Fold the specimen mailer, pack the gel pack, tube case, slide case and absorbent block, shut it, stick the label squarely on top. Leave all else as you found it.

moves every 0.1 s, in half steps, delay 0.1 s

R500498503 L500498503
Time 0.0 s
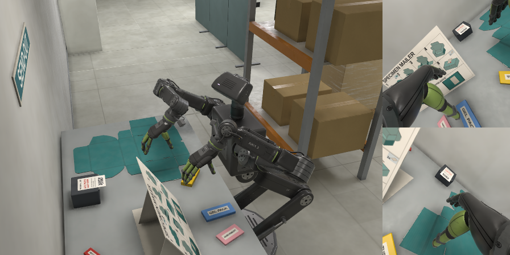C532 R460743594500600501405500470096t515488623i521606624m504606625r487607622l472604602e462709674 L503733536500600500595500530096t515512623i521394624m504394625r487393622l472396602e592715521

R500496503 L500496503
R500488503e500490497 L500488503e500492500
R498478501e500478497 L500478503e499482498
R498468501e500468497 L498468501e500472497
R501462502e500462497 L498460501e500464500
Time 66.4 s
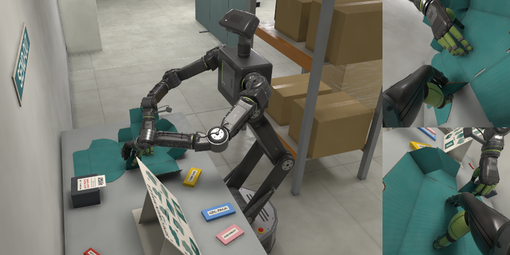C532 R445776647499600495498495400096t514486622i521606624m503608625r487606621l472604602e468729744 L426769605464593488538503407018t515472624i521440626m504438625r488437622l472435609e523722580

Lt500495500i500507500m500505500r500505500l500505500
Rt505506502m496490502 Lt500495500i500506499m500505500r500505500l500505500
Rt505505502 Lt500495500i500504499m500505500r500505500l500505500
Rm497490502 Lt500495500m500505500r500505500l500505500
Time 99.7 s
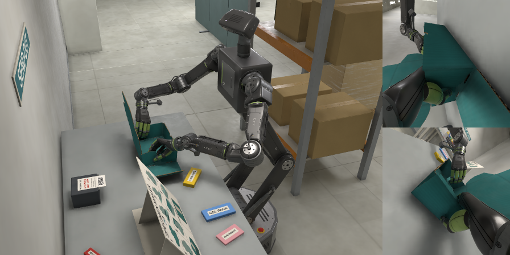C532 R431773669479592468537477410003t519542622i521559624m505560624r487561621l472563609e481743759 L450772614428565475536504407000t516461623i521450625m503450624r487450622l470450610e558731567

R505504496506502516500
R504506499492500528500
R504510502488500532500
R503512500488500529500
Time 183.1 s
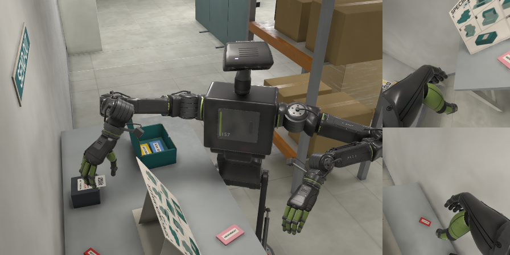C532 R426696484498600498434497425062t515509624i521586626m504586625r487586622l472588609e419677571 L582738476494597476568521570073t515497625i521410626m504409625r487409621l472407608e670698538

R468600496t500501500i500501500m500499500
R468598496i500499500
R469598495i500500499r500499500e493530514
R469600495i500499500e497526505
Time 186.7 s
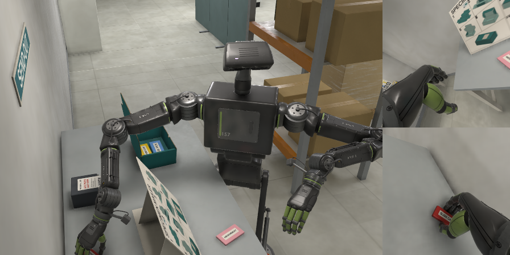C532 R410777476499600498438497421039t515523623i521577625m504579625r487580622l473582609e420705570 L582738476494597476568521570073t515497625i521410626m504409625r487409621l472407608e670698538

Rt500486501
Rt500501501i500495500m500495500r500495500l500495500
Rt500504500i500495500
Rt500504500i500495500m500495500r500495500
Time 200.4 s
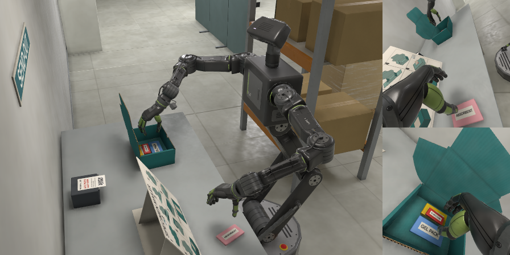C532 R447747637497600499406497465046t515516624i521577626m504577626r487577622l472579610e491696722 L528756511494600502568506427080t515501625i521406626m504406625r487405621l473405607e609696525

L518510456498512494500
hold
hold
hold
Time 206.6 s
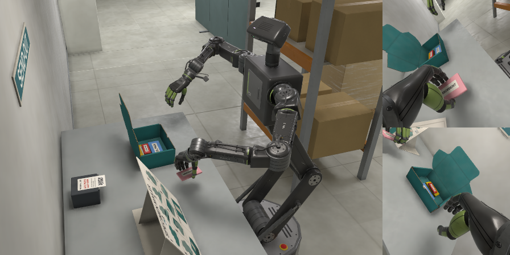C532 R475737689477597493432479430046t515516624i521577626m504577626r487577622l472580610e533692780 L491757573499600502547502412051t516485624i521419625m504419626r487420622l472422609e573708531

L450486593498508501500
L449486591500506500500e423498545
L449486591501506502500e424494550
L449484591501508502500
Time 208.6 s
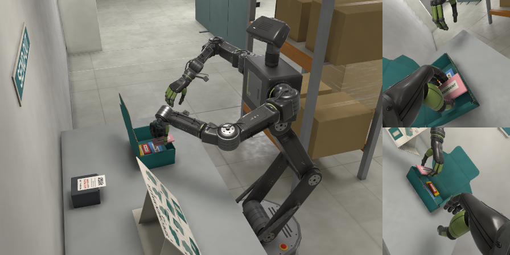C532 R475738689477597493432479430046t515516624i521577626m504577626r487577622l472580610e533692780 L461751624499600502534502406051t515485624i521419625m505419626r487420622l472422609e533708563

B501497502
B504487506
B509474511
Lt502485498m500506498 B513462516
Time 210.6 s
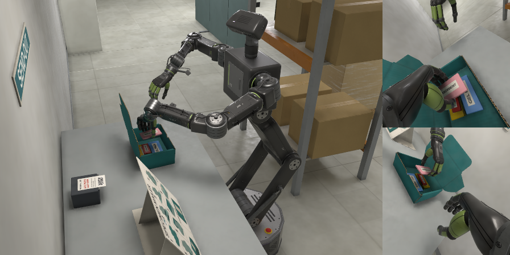C532 R453737705477597491439479424046t515516624i521577626m504577626r487577622l472580610e502692801 L445751639499600502543502410051t516485624i520419626m504419625r488421621l472422609e522708585

L492516497
L481536490
L478548487
L481552487
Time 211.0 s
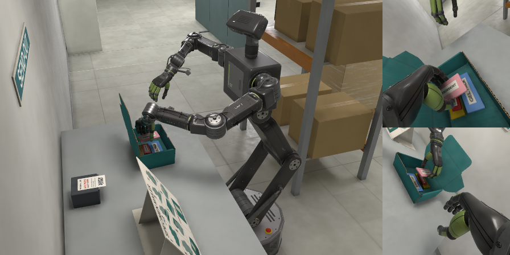C532 R453737705477597491439479424046t515516624i521577626m504577626r487577622l472580610e502692801 L442756637499600502543502410051t515485624i521419625m504419625r488420621l472422609e521710587

L487548490
L493542495
L497530497
L502522499t501487498i500507500m500505499
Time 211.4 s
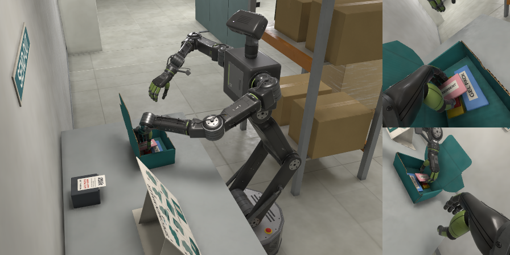C532 R453737705477597491439479424046t515516624i521577626m504577626r487577622l472580610e502692801 L439767636499600502543502410051t515485624i521419625m504419625r488420621l472422609e519715591

L502512499t500495500i500503500m500502500r500500501
Lt500501500i500499500m500499500r500499500l500499500
Lt500503500i500497500m500497500r500497500l500497500
Lt500505500i500495500m500495500r500495500l500495500
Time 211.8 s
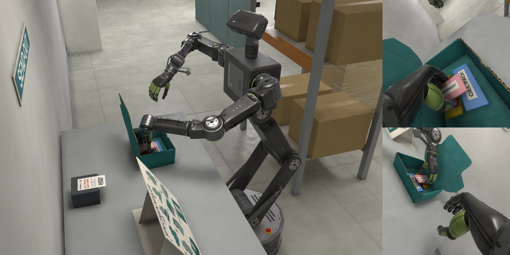C532 R453737705477597491439479424046t515516624i521577626m504577626r487577622l472580610e502692801 L439769636499600502543502410054t515486624i521418626m504417625r488420621l472422609e519716593

Lt500510500i500492500m500492500r500491500l500488500
Lt499511500i500495500m500495500r500493500
Lt499510500m500498500r500496500
Lt500507500l500499500
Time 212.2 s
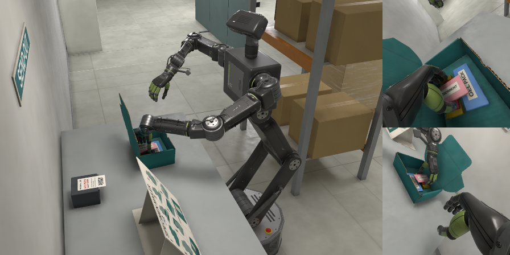C532 R453738705477597491439479424046t515516624i521577626m504577626r487577622l472580610e502692801 L439769636499600502543502410069t515495624i521411626m504410625r488411621l472410609e519716593

hold
hold
Lt500500499
Lt500498500
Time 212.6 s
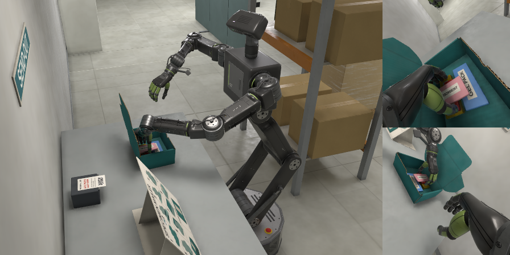C532 R453737705477597491439479424046t515516624i521577626m504577626r487577622l472580610e502692801 L439769636499600501543502410075t515500624i521411626m504411625r488411621l472409609e519716593

R502496499 L504496499t500497500
R490476477496504501500 L507462499t500496500
R478450447489508502500 L511420501t500496500i500501500e502460477
R473436431484510503500 L522402492504496499500t500495501m500502500
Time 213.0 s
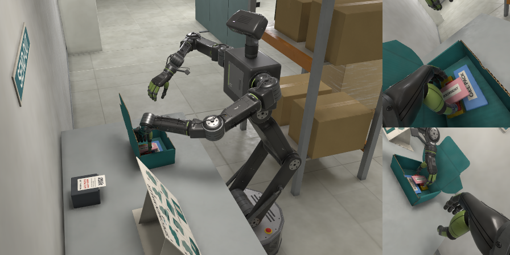C532 R451734702477597489437476426046t515516624i521577626m504577626r487577622l472580610e500692800 L440764636499600502543502410071t515497624i521411626m504411625r488411621l472409609e520715591

R470434431484512503500 L533412477512490495500t500498500m500501500r500501500
R471434430484512503500 L536440459518482493500t500495500
R471434430484512503500 L534472444522476492500t500499500i500501500m500501500l500501500
R471434433484512503500 L532492436523474490500
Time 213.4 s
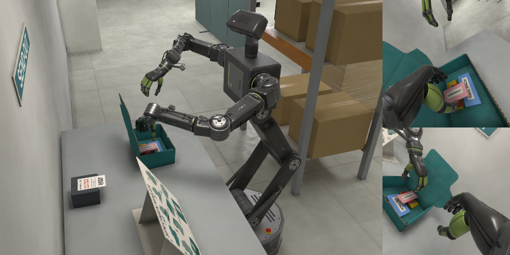C532 R444720686474594480432467435046t515516624i521577626m504577626r487577622l472580610e488689789 L446748630501599511552509415066t515493624i521411626m504412625r488412621l472409609e525709581

R471434433485510505500 L531496434525474489500i500502500r500501500l500501500
R471438430485510505500e457478434 L531496434526474491500e551512459
R469442427484512503500r500501500e460478432 L532496436526474491500t500499500m500501500r500502500l500501500
R468452422484512503500 L532496436523474490500t500496500
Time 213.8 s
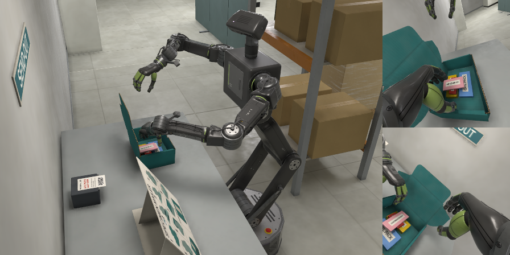C532 R437707671470591472427459445046t515516624i521577626m504577626r487577622l472580610e478685776 L452747617504595530568519430065t515493625i521413626m504413625r488412621l472411609e537712571

R465462419484512503500 L532498436523474490500t500499500i500501500m500502500l500501500
R464472418484512503500 L532498436523476490500t500497500i500502500
R462476416484510503500 L532498436525474489500t500500499i500501500r500501500l500501500
R464476415485510505500e478500413 L530496437525474489500t500497500
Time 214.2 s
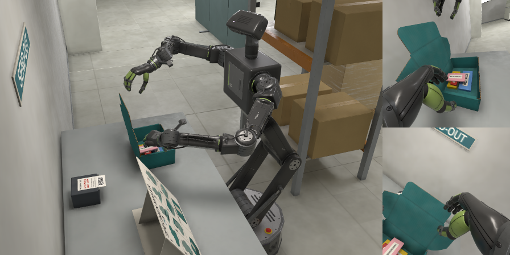C532 R429699652467587464423453456046t515516624i521577626m504577626r487578622l472580610e470684759 L459747603503588548582525449061t515491625i521415626m504415625r488414621l472412609e549715564

R464476415484512506500i500501500m500501500e484498414 L530496437523474490500t500501500i500501500m500501500r500502500l500501500
R465478422485512505500 L532496439525474492500
R468482432487510503500 L532498439525474492500t500501500i500502500m500502500l500501500
R482488457490506503500 L530498440523474490500t500495500i500501500m500501500
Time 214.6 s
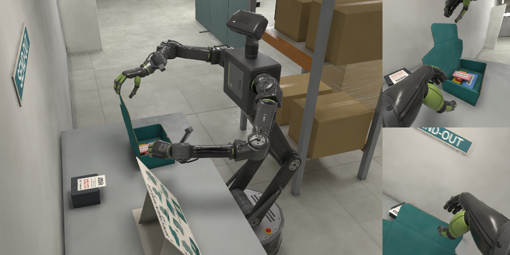C532 R420694634462582458421447468046t515516624i521578626m504578626r487578622l472580610e466683740 L465746589497577564592527471060t515491624i521415626m504415625r488415621l472413609e561717560

R494494487 L526494444523476490500t500499500i500501500m500501500r500501500l500501500
L509488455525476489500t500496500i500502500m500501500
L490484467525474489500t500501500r500502500l500501500e503496497
L469478479523474490500m500501500
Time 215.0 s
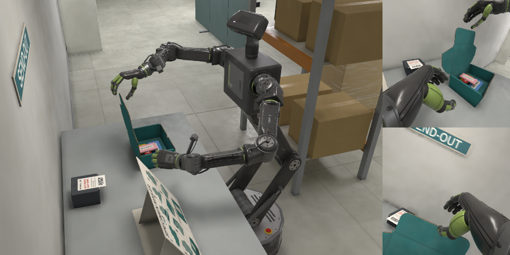C532 R419693630460581456421445471046t515516624i521578626m504578626r487578622l472580610e466684734 L468744578489565576597523494056t515488624i521417626m504417625r488416621l473414609e569718559

L454470487523474490500t500501500m500501500l500501500
L447468490523474490500m500501500
L445468492523474490500t500499500i500501500m500502500r500501500l500501500
L447468493523474490500t500496500i500502500m500501500
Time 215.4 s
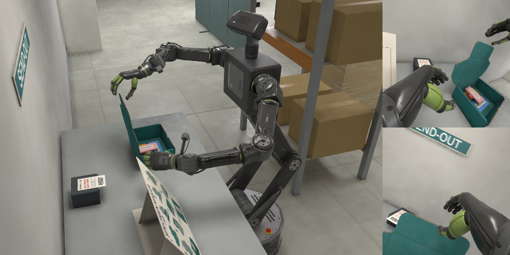C532 R419693630460581456421445471046t515516624i521578626m504578626r487578622l472580610e466684734 L458738574478551583597515517056t515488624i521418626m504418625r488418621l473416609e565717559

L447466493523472490500t500498500m500502500r500501500l500501500
L447466493525472492500t500496500i500502500l500501500
L448468495523474493500t500501500i501500500
L465480499515484495500
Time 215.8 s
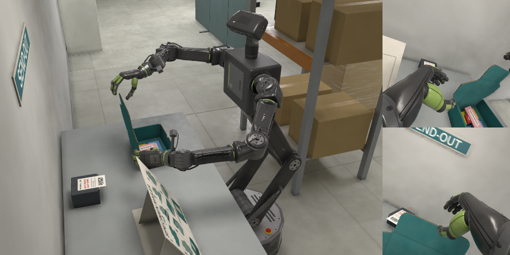C532 R419693630460581456422445471046t515516624i521578626m504578626r487578622l472580610e466684734 L445731572464537585592503538050t515485624i521420626m504420625r488418621l473417609e559716560

L489488502
L500496503500498500500
Li499500500
hold
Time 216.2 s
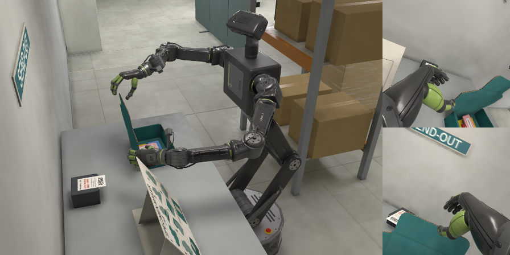C532 R419693630460581456422445471046t515516624i521578626m504578626r487578622l472580610e466684734 L442729572460534585590500543052t515487624i522420626m504420625r488418621l473417609e557715561

hold
R501498504 L502498506
R501498507 L502496509
Le497492500
hold
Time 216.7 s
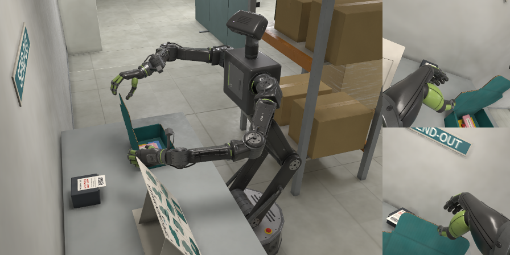C532 R419693630460581456422445471046t515516624i521578626m504578626r487578622l472580610e466684734 L442729572460534585590500543052t515487624i521420626m504420625r488418621l473417609e557715561

hold
hold
hold
Le492514507
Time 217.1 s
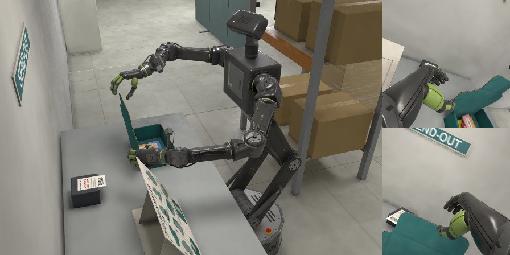C532 R419693630460581456422445471046t515516624i521578626m504578626r487578622l472580610e466684735 L442729572460534585590500543052t515487624i521420626m504420625r488418621l473417609e557714561

Le492526512
Le490530513
Le490530516
Le486530517
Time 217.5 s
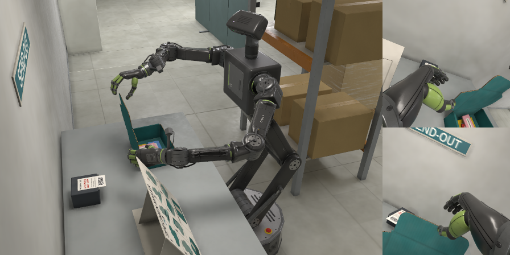C532 R419693630460581456422445471046t515516624i521578626m504578626r487578622l472580610e466684735 L442729572460534585590500543052t515487624i521420626m504420625r488418621l473417609e556719562

L501496502e486530520
Le486530520
hold
hold
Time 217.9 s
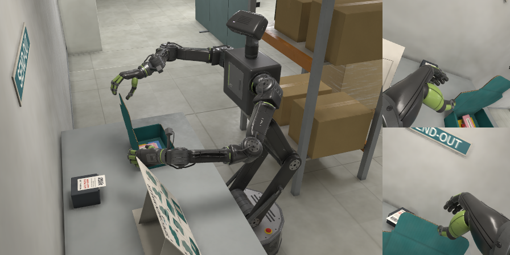C532 R419694630460581456422445471046t515516624i521578626m504578626r487578622l472580610e466684735 L442729572460534585590500543052t515487624i521420626m504420625r488418621l473417609e555725566

hold
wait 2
Re498526491
Re497552484 Le492504507
Re499558477
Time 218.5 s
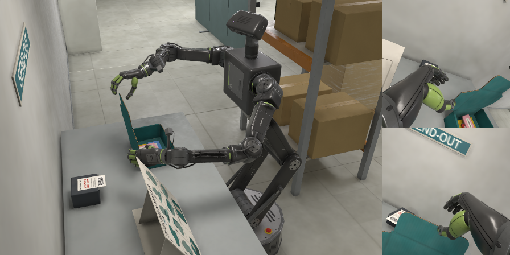C532 R419693630460581456422445471046t515516624i521578626m504578626r487578622l472580610e466686734 L442729572460534585590500543052t515487624i521420626m504420625r488418621l473417609e555725566

Re502558477
R503496503500500500500e505570472
Re507560468
Re509552471
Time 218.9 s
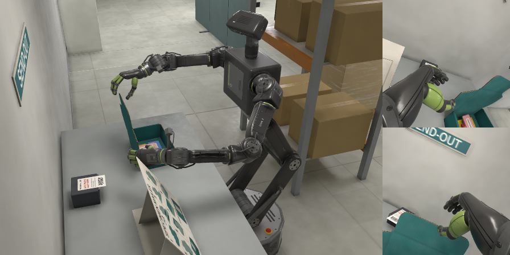C532 R419693630460581456421446471046t515516624i521578626m504578626r487578622l472580610e466699730 L442729572460534585590500543052t515487624i521420626m504420625r488418621l473417609e554726567

hold
hold
R501498504
hold
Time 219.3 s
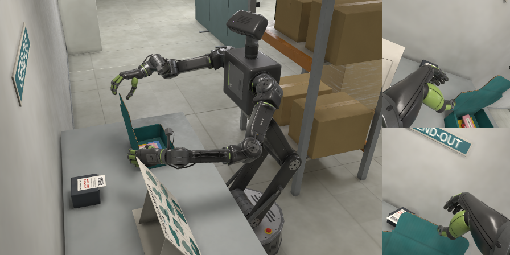C532 R419693630460581456422445471046t515516624i521578626m504578626r487578622l472580610e467705726 L442729572460534585590500543052t515487624i521420626m504420625r488418621l473417609e554726567

hold
R505518503
R509540508
R511550509
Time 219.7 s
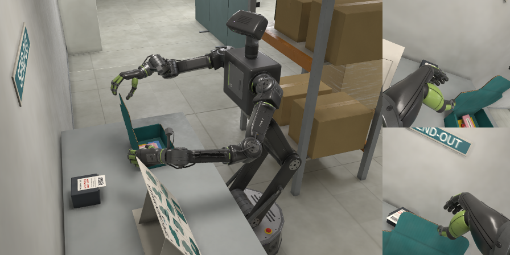C532 R419695630460581456422445471046t515516624i521578626m504578626r487578622l472580610e467706727 L442729572460534585590500543052t515487624i521420626m504420625r488418621l473417609e554726567

R511546509
R507528508
hold
hold
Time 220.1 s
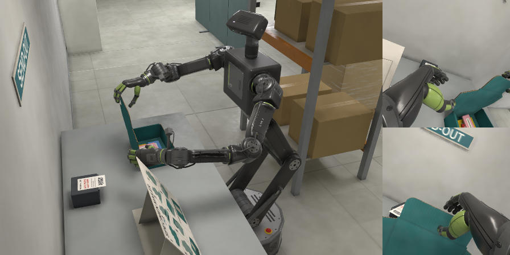C532 R420704632460581456421445471046t515516624i521578626m504578626r487578622l472580610e469713730 L442729572460534585590500543052t515487624i521420626m504420625r488418621l473417609e554726567

R503496500t500505500i500494500m500495500r500495500l500497499
hold
Ri500494500m500495500r500495500l500496500
R501498504t500504500i500494500m500494500r500494500l500494500
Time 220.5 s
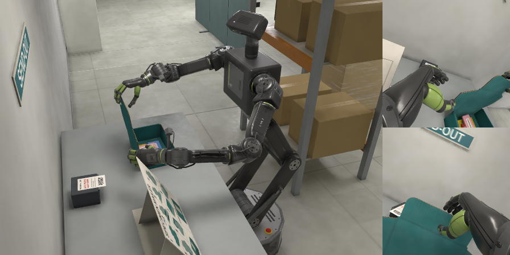C532 R421704631460581456422445471039t515520624i521573626m504574626r487575622l472577609e469713729 L442729572460534585590500543052t515487624i521420626m504420625r488418621l473417609e554726567

Ri500494500m500494500r500494500l500494500
Rt500503500i500494500m500494500r500494500l500495500
Rt500504500i500494500m500494500r500494500l500495500
Rt500504500i500494500m500494500r500494500l500495500
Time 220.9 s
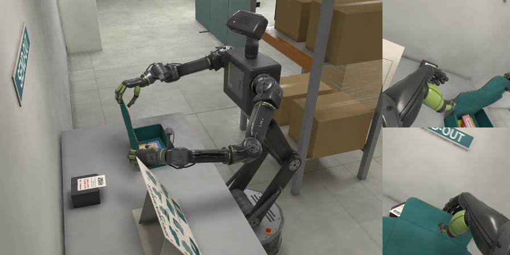C532 R420704631460581456422445471029t515523624i521567626m504568626r487568622l472571609e469713729 L442729572460534585590500543052t515487624i521420626m504420625r488418621l473417609e554726567

Rt500504500i500493500m500494500r500494500l500495500
Rt500504500i500493500m500494500r500494500l500495500
Rt500504500i500493499m500494499r500494500l500495500
Rt500505500i500493499m500494499r500494500l500495500
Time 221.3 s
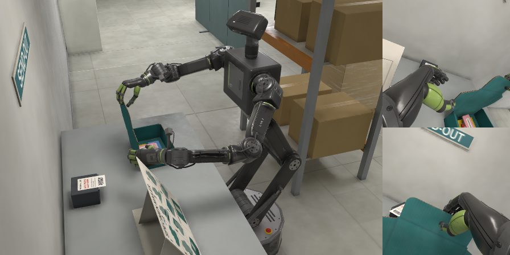C532 R420704631460581456422445471017t515528624i521559626m504560626r487560622l472564609e469713729 L442729572460534585590500543052t515487624i521420626m504420625r488418621l473417609e554726567

Rt500505500i500494500m500495500r500494500l500495500
Rt500505500m500496500r500494500l500495500
R504498505498498501500t499500500i500500499m500495500l500495500
R519504510496500514500t500509498i499492497m500499499r500495499l500492500
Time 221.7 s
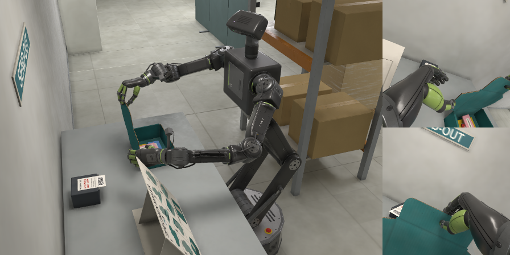C532 R420704631460581456422445471008t515531625i521555627m504554625r487553622l472558609e469713729 L442729572460534585590500543052t515487624i521420626m504420625r488418621l473417609e554726567

R537510516489500528500t502518494i499488495m500498498
R545516519486500533500t502523491i499485494m500498497l501495500
R545526519487500535500r500499500l502497499
R540536516487500535500t502521492i499486495m500497499r501497499l502497499
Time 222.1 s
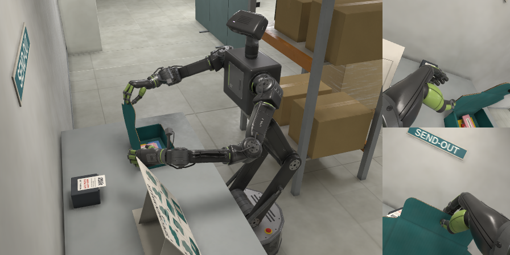C532 R426705634448570451432431474001t515535624i521552625m504551623r487549621l471553610e471720735 L442729572460534585590500543052t515487624i521420626m504420625r488418621l473417609e554726567

R536544514486500533500r501496498l502496499
R529550512486500533500t501518494i497485494m500496499r501495498l501497499e539564527 L498498501
R523554509487500535500e541562523
R516558507487500535500e546562516
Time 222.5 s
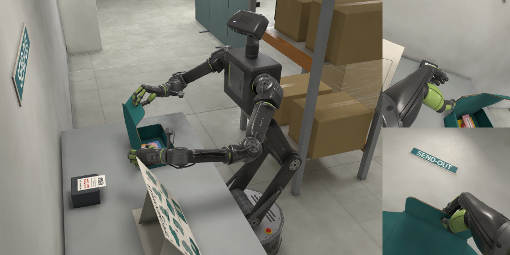C532 R434710637432549445452414482000t516538623i523551626m504551624r487550622l472551610e478733741 L442729573460534585590500543052t515487624i521420626m504420625r488418621l473417609e554726567

R511560507486500533500t502517493i500487494r502492496e548558509
R507560505485500531500e542548503
R501560502488500532500i501489495m501496498
R493560498488500532500t503520492i501491496r502492496
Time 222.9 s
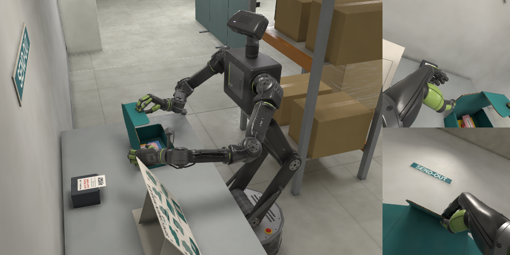C532 R436720637422524442476403491000t515536624i519549625m504551624r487551623l473550609e487745744 L442729572460534585590500543052t515487624i521420626m504420625r488418621l473417609e554726567

R489558496488498526500t502515494i500493497m501496498r501493497
R496528498497498503500t501505499i500497499m500497499r500496499
R504496502506498479500t500498500i499500499m500499499r500499499l500501500
R515480508509498471500t501497500i499501499m499501499r501500499l500502500
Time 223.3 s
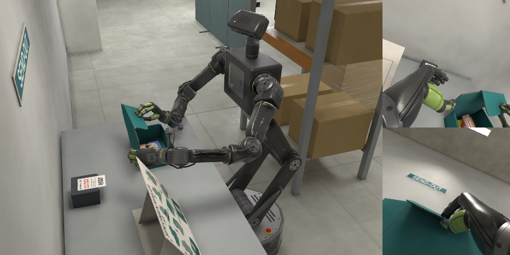C532 R435726637419504442496400498003t514535624i519552626m504555625r486555624l473550609e489748741 L442729572460534585590500543052t515487624i521420626m504420625r488418621l473417609e554726567

R523472512508498472500t501500500i499499499m500498499r501498499l500501500
R526468512508498475500t500498500i499501500m500501500r500500499l500503500
R530466514507498478500t500494500i500508500m500507500r500508499l500509500
R548454522506500479500t500482500i500522500m500516500r499525498l498523501
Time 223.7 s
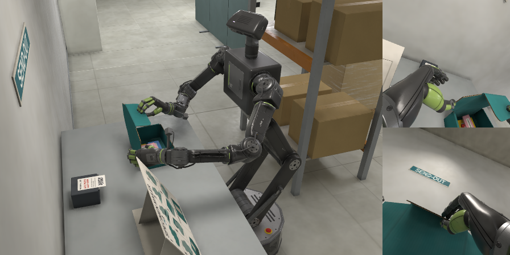C532 R439721638422524442477403491006t514533624i518553625m504555625r487555623l473552609e490748744 L442729572460534585590500543052t515487624i521420626m504420625r488418621l473417609e554726567

R561448534502502477500t501496500i502514499m500507500r501512499l499509500e491490508
R548462543493504474500t501489500i502518499m500512500r501513499l500513500
R520484548487504472500t500492500i502512500m500514501r501508500l500513500
R498498549481506472500i501509501l500515500
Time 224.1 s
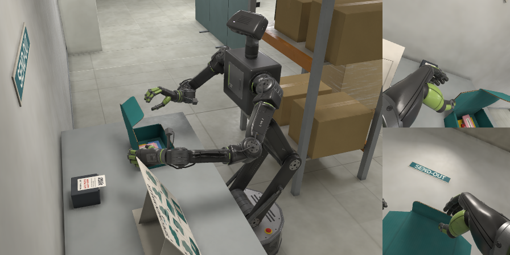C532 R450713645427537443461409491031t515523624i520572625m504567625r487572622l472567609e489747747 L442729572460534585590500543052t515487624i521420626m504420625r488418621l473417609e554726567

R488504547477508473500t500495500l501510499
R487506546477508473500e515508521
R488508547477506473500e514504522
R488508547477506473500e515506524
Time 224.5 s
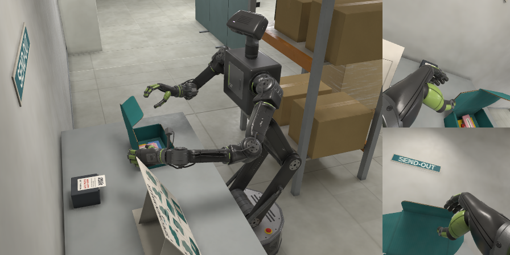C532 R448714654433543439442419507052t515514624i521581626m504580626r487581622l472583609e493749751 L442729572460534585590500543052t515487624i521420626m504420625r488418621l473417609e554726567

R488508547477508473500e515506521
R488506547478508471500
R488506547478508471500
R488508547477508473500
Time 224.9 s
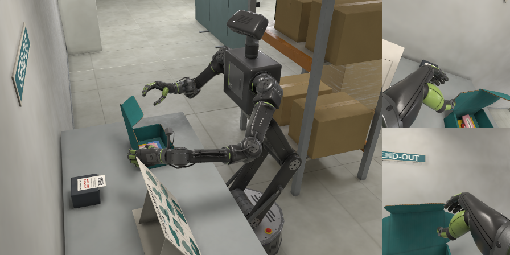C532 R446716664440546435427436523052t515513624i521581626m504580626r487581622l473583609e496750756 L442729572460534585590500543052t515487624i521420626m504420625r488418621l473417609e554726567

R486508549478508474500
R488508547479506473500
R487508546478506471500e509496526
R487508546477508473500e509494526
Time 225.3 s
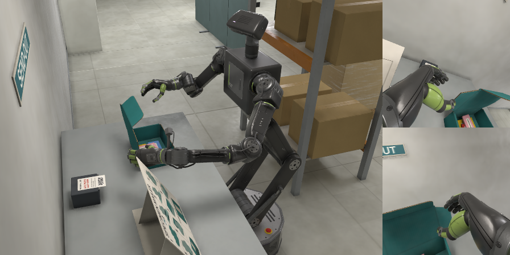C532 R443718674446546430417457535052t515513624i521581626m504580626r487581622l473583609e500751762 L442729572460534585590500543052t515487624i521420626m504420625r488418621l473417609e554726567

R488508547477508473500
R488508547479506473500
R484510546479504473500
R469514537482494476500
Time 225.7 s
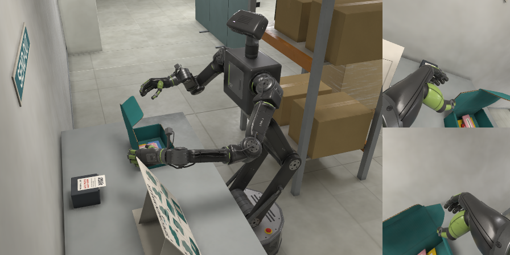C532 R440720683452545424412483545052t515513624i521581626m504580626r487581622l473583609e503750768 L442729573460534585590500543052t515487624i521420626m504420625r488418621l473417609e554726567

R454514529484482482500
R445512518491472489500
R441512505495466497500
R439510500496464501500
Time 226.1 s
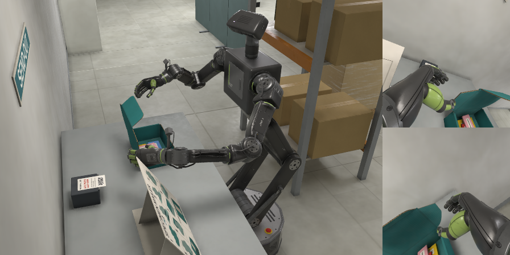C532 R431724689468542415406500535052t515513624i521581626m504580626r487581622l473583609e504745777 L442729573460534585590500543052t515487624i521420626m504420625r488418621l473417609e554726567

R441512498496464501500
R441512498496464501500 L502498509
R441512498497464503500 L500498516
R441510495497464503500 L500498518
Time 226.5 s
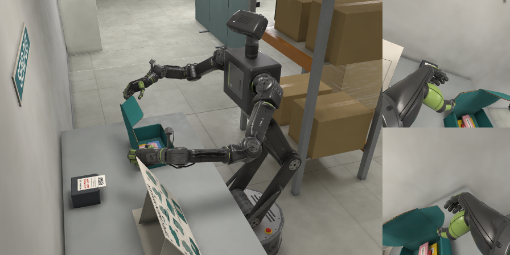C532 R419726688493538408400502508052t515513624i521581626m504580626r487581622l473583609e498734782 L441729573460534585590500543052t515487624i521420626m504420625r488418621l473417609e554726567

R441508487497464500500 L500496518500498500500
R446508470497464500500 L500498518
R455504460496468501500 L500500516
R475500471496480501500 L501498510
